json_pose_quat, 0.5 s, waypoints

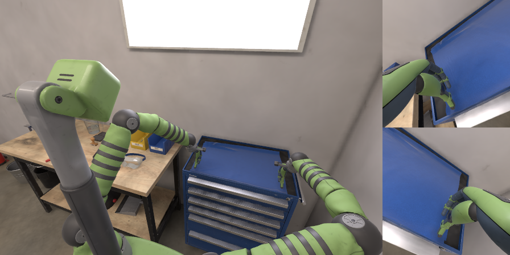R 683 -497 1006, -8 0 -100, 100 0 -8, 33, tips 15 17 147, 23 65 144, 6 65 144. L 681 7 1007, -7 0 -100, -100 0 7, 33, tips 15 -17 147, 23 -65 143, 6 -65 143. Camera -174 -262 1761, 83 29 -48, 33 -94 -1
{"right": {"position": [0.683, -0.497, 1.006], "rotation": [0.028, -0.706, -0.708, 0.027], "gripper": 0.033, "thumb": [0.015, 0.017, 0.147], "index": [0.023, 0.065, 0.144], "middle": [0.006, 0.065, 0.144]}, "left": {"position": [0.681, 0.007, 1.007], "rotation": [0.026, 0.705, -0.708, -0.027], "gripper": 0.033, "thumb": [0.015, -0.017, 0.147], "index": [0.023, -0.065, 0.143], "middle": [0.006, -0.065, 0.143]}}

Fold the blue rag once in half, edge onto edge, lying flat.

{"right": {"position": [0.686, -0.496, 0.976], "thumb": [0.015, 0.016, 0.147]}, "left": {"position": [0.685, 0.002, 0.977], "thumb": [0.014, -0.017, 0.147], "index": [0.023, -0.065, 0.144], "middle": [0.006, -0.065, 0.144]}}
